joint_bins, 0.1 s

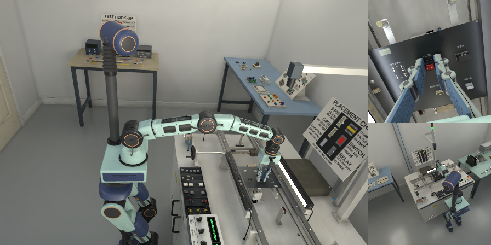R joints 3 69 -9 34 9 77 -98, 723 -72 125, 0 0 -100, -100 1 0, 20. Torso joints 377. Base. Camera 118 -1007 1066, 13 84 -53, 99 -10 9

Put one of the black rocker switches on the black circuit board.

128 128 128 129 128 128 128 64 128 128 128 128
